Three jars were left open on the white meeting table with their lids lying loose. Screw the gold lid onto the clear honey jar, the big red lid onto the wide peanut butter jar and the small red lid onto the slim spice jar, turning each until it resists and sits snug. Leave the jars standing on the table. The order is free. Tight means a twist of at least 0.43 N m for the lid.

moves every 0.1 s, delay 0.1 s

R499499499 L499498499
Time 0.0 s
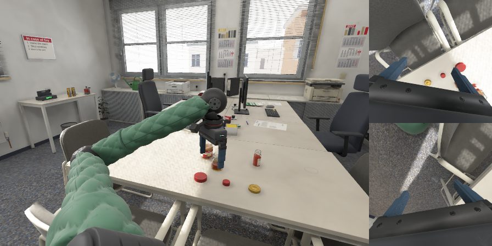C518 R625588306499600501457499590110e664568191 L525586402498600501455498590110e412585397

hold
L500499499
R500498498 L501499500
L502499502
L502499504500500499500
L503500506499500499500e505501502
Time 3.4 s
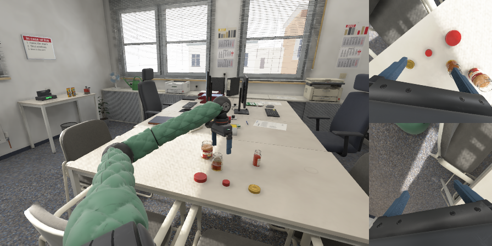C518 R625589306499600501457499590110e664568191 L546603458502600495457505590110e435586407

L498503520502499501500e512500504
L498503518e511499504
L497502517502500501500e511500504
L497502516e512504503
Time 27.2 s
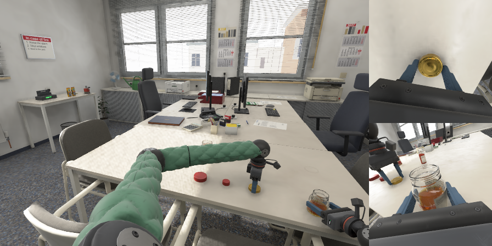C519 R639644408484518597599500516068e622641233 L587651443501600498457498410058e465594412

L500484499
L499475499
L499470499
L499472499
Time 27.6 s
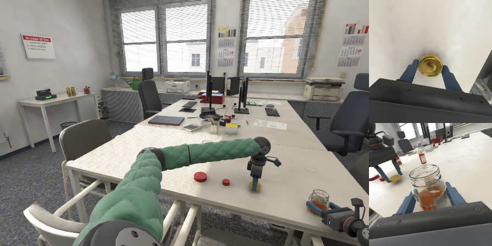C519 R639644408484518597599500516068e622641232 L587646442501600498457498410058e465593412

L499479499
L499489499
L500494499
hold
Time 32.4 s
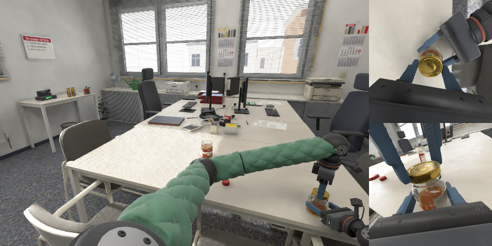C518 R639644409484518597599499516068e621641233 L639629406501600498432499427058e516602405

L500500498500540500500
L499500498500540499500
L500500498500539500500
L500500498500539500500
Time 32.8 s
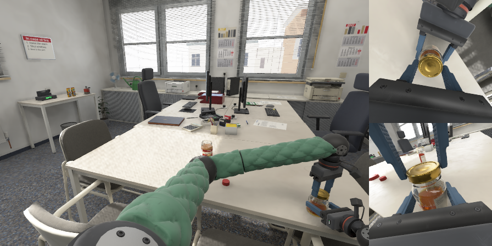C518 R639644409484518597599499516068e621641233 L639630407499600498405499468058e515600406

L500501498500539500500
L499500498500540499500
L499500498500539500500
L500500498500540500500
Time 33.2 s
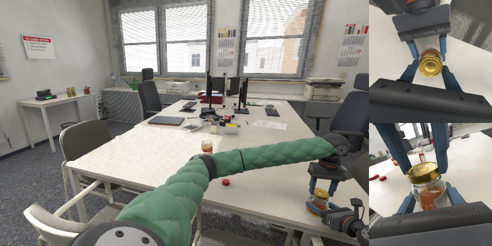C518 R639644409484518597599499516068e621641233 L639630407498600499404498528058e515598406

L500501498499540500500
L499501498499540500500
L499500498499540499500
L499500498500540500500
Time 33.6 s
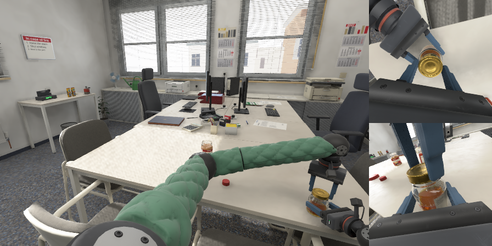C518 R639644409484518597599499516068e621641233 L640630407497600500433498574058e515596407

L499500498500540500500
L500500498500540500500
L499500498499541500500
L499501498499541500500
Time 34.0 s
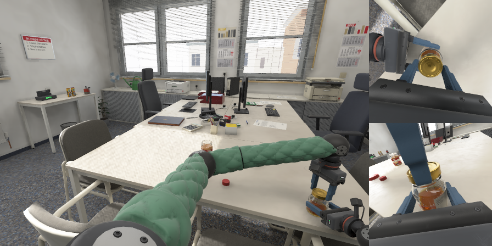C518 R639644409484518597599499516068e621641233 L640630407498600501482498598058e515595407

L499500498500539500500
L499501498500539500500
L499501498499540500500
L499500498499540500500
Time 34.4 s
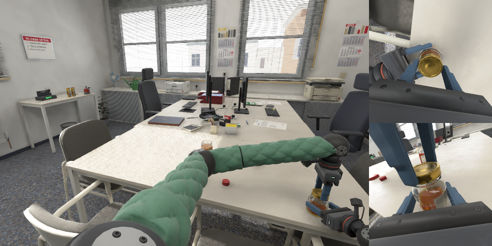C518 R639644409484518597599499516068e621641233 L640630407499600502530498595058e514593408

L499500498500540500500
L499500498500539501500
L499501498500540501500
L499501498500540500500
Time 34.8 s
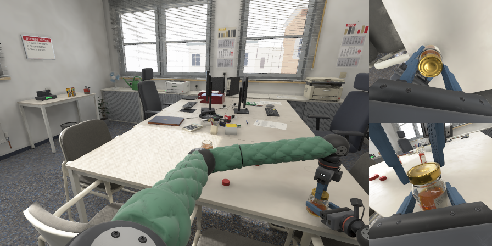C518 R639644409484518597599500516068e621641233 L640630406500600503580498559058e514592408

L499500499500539500500
L499500499500540501500
L499501499500540501500
L499501498500540500500
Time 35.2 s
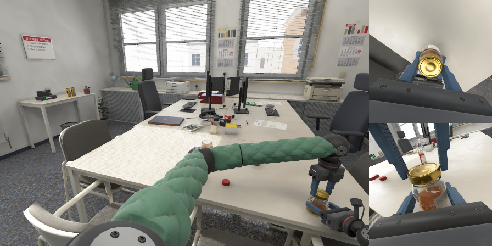C518 R639644409484518597599500516068e621641233 L640630406501600502600499509058e514591408

L499501498500533500500
L499500498500527500500
L499500499500522501500
L499500499500517501500
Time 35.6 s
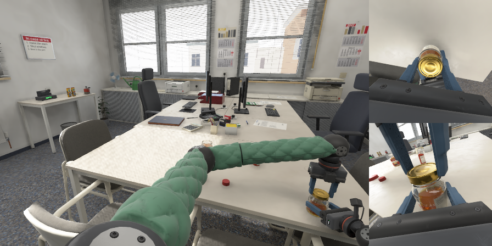C518 R639644409486518597599500515068e622641233 L640630405502600502593498464058e514590409

L499500498500511500500
L499500498500506500500
hold
hold
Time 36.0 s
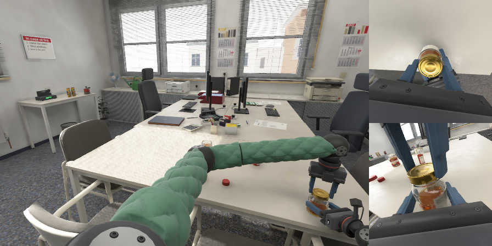C518 R639644409487518598599499513067e622641232 L640630406503600501588498453058e514590409

R498496498500496500521
hold
hold
R499499498
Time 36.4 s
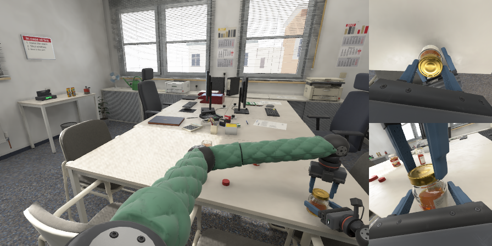C518 R639643409486518597599499515089e622641233 L640630405503600501587498450058e514590409

R500499499500499500522 L499494499
L500484499
L499469500
L497456502500500500500
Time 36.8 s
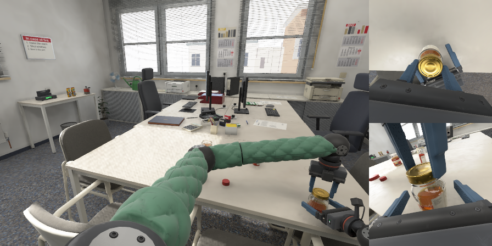C518 R639644409484518597599500516110e621641233 L640630405502600501586499449058e514589409

L487457510
R498497498 L474473523500499500500
L463487535500498500500e471493508
R499499500500498500500 L460496539
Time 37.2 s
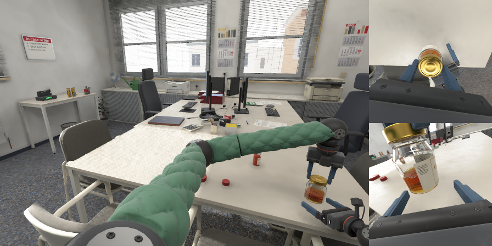C518 R639644409484518597599500516110e621641233 L635615411502600501586499450058e510584411

R500499500500497500500 L459497539500498500500
L460497536
L460495536500498500500
L459495538
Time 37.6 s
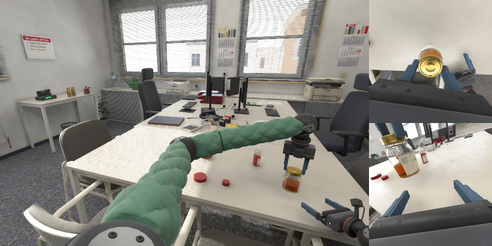C519 R639645409481518597598500519110e620642234 L619615426502600501588498452058e495582413

R500497498 L458497539500498500500e470494503
L457498538
L457498538501498500500
L457498537
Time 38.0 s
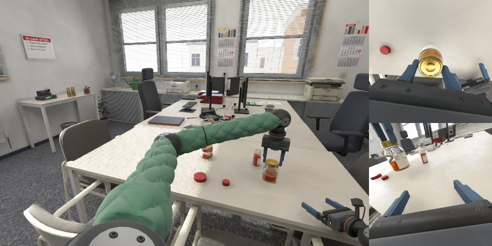C519 R639644409481518597598500519110e620641234 L602615442502600500589498454058e479578415

L455498538500498501500
L456497537500498500500
L457497537500498500500
L458497535
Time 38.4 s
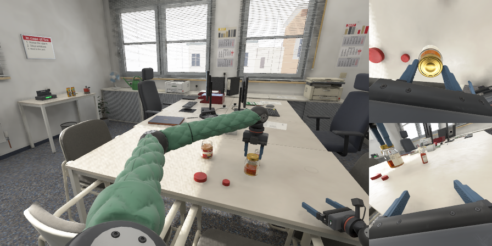C519 R639644409481518597598500519110e621641233 L585615458502600500590499456058e466576415

L460497535501498500500
L459496537501498500500
L459495538500498500500e491495499
L458495538
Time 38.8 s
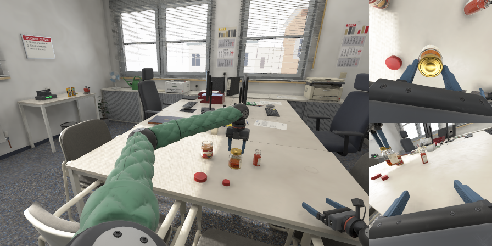C519 R640644408481518597598500519110e621641233 L568615473502600501591499458058e456573414

L461500535501499500500
L464510530501498501500
L475521520
L486531510
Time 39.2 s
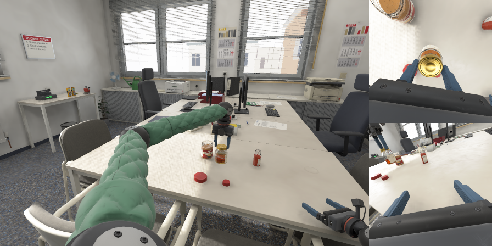C519 R640645408481518597598500519110e621642233 L552617488502600501592499460058e450571413

L496531501
L499524499
L500514498
L500505499
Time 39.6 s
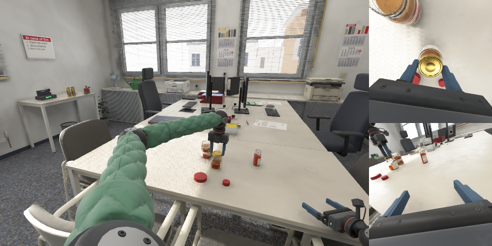C519 R640645408481518597598500519110e621642233 L549630491501600501592499461058e449573412

L500504499500500500525
hold
R499499500
L500502499500500500500
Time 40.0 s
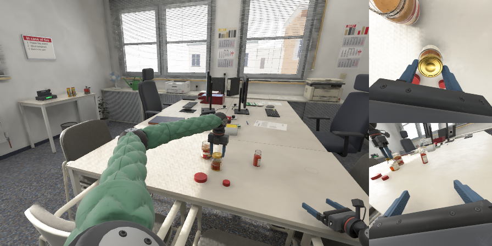C518 R640645409481518597598500519110e621642234 L549631491502600501592499461068e449574413

hold
hold
L500496498
hold
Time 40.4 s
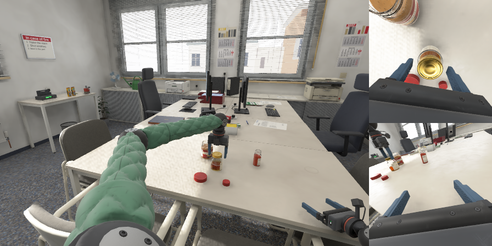C519 R640645409481518597598500519110e621642233 L549632491502600501592499461083e449573412

R500498499
hold
hold
L499497498
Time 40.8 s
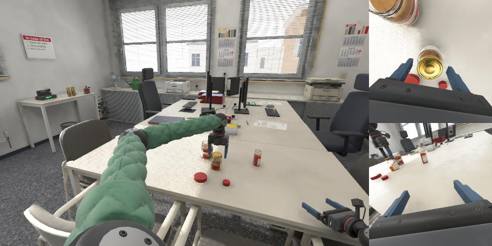C519 R640645409481518597598500519110e621642234 L549633491502600501592499461083e449574412

L499497498500499500500
L500494499500490500500
L500490499500478500500
L500485499500464500500
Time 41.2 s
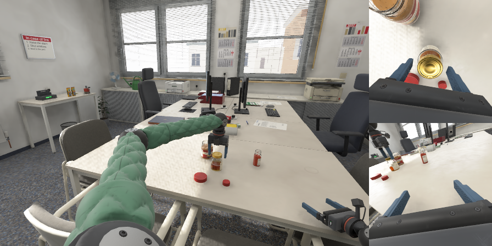C519 R640645409481518597598500519110e621642234 L549632491502600501594499466083e449574412

L499481499500453500500e509500502
L499479499501447500500
L499478500501444500500
L499482502500444500500
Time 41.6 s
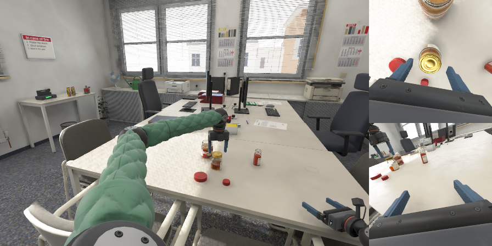C519 R640644409481518597598500519110e621641234 L549625491501600502597499526083e449571412

L497485505500443500505
L496488508500443500500
L496490510500443500500
L495493512500444500500e517503503
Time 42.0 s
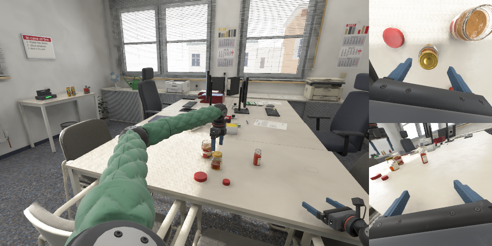C519 R640644409481518597598500519110e621641234 L549619494499600502548499588088e450571413

L495495514501444500500
L495496516501444500500
L495498516500443500500
L495498518500442500500
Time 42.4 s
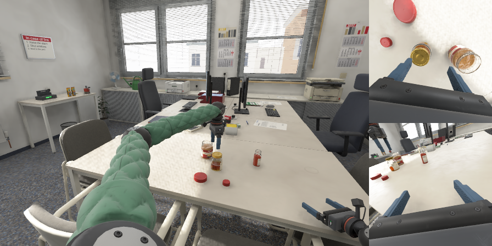C519 R640644409481518597598500519110e621642234 L546618501498600501471498596088e453572413

L494499518500443500505e525506504
L495499518500443500500
L493498517501443500503
L494498516501443500500
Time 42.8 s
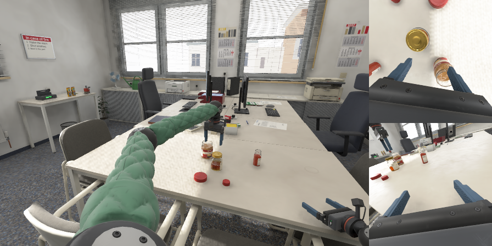C519 R640644409481518597598500519110e621641233 L544618509498600498411499545092e459573414

L494498517500442500500
L494498517500443500500e531504503
L493499518500443500503
L493498517501444501500
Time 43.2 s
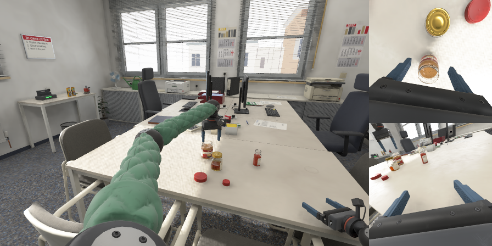C519 R640644409481518597598500519110e621641234 L541619515499600497403498476091e465574415

L493498517501443501504
L494497516501444500500
L493497515501447500500e534498501
L494497511500458500500
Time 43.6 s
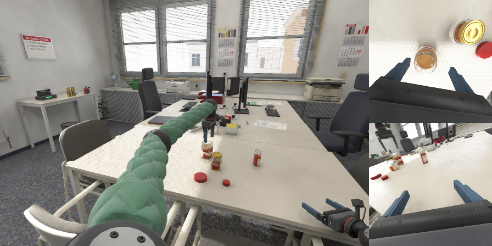C519 R640645408481518597598500519110e621642233 L538619523501600497459498409095e473575415

L495496509501469500500
L498497503501484500500
L499499499501494500504
hold
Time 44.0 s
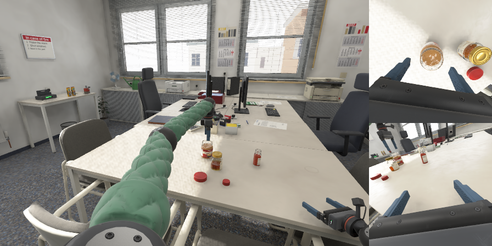C519 R640644408481518597598500519110e621641233 L537618527502600498503498400095e477573415

L499498498500500500497
hold
hold
hold
